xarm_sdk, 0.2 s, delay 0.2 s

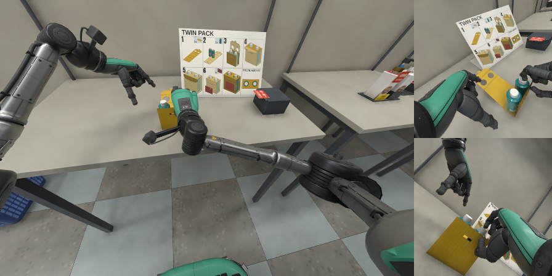R 629 -17 96, 77 1 -64, 64 9 76, 14, tips 18 27 106, 17 68 107, 6 43 75, -10 40 66, -21 40 59. L 687 101 124, -12 -40 -91, -88 47 -8, 71, tips 15 12 123, 15 -105 124, 6 -43 75, -10 -40 66, -22 -39 60. Base. Head -12 32. Camera 193 -18 374, 68 -17 -72, -19 -98 5
right.set_servo_cartesian([629.5, -17.4, 96.3, 130.1, 3.6, 93.5])
right.set_gripper_position(123)
right.move_thumb(17.6, 26.6, 105.6)
right.move_index(17.2, 67.6, 107.5)
right.move_middle(6.0, 43.4, 74.7)
right.move_ring(-9.6, 39.8, 66.4)
right.move_little(-21.1, 39.6, 59.1)
left.set_servo_cartesian([687.0, 100.8, 123.7, -174.7, -23.9, -120.1])
left.set_gripper_position(630)
left.move_thumb(15.3, 12.1, 123.0)
left.move_index(14.9, -104.7, 124.0)
left.move_middle(6.0, -43.4, 74.6)
left.move_ring(-10.0, -40.0, 66.1)
left.move_little(-21.6, -38.9, 60.1)
base.move(0.0, 0.0, 0.0)
head.move(-11.5, 32.0)

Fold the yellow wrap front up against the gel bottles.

right.set_servo_cartesian([629.8, -17.2, 96.0, 130.1, 3.6, 93.5])
right.set_gripper_position(116)
right.move_thumb(16.6, 26.6, 106.7)
right.move_index(17.0, 67.0, 107.2)
right.move_middle(5.8, 44.0, 74.1)
right.move_ring(-9.6, 39.9, 66.0)
right.move_little(-21.3, 39.5, 58.7)
left.set_servo_cartesian([693.8, 107.6, 78.7, -176.4, -39.5, -114.0])
left.set_gripper_position(631)
left.move_thumb(15.5, 11.8, 123.1)
left.move_index(14.9, -106.1, 124.2)
left.move_middle(6.1, -43.2, 74.7)
left.move_ring(-10.1, -40.1, 66.1)
left.move_little(-21.3, -38.7, 60.6)
